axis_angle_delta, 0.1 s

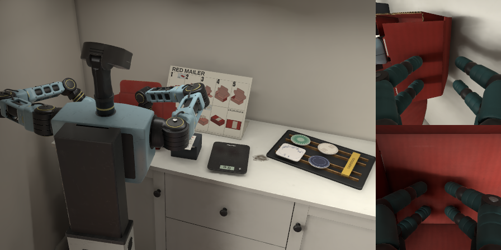R 486 -14 16, 0 -1 -100, -4 100 -1, 21, tips 19 -22 129, 19 16 129, -19 16 129, -19 -18 129. L 469 195 94, 3 -69 -73, -3 73 -69, 41, tips 18 29 131, 19 -28 131, -19 -29 131, -19 29 131. Base. Camera -1089 -471 1056, 85 14 -51, 17 -99 1

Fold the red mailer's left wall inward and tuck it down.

right position: 0.0 0.0 -1.4; rotation: 0.97 0.12 -0.19 0.3; gripper: 2.7; thumb: 0.0 0.0 0.1; index: 0.0 0.5 0.2; middle: 0.0 0.4 0.2; ring: 0.0 -0.2 0.1
left position: 0.3 -5.0 -0.2; rotation: -1.00 0.05 0.04 0.8; gripper: 4.1; thumb: 0.0 0.0 0.0; index: 0.0 -0.1 0.0; middle: 0.0 -0.1 0.0; ring: 0.0 0.1 0.0
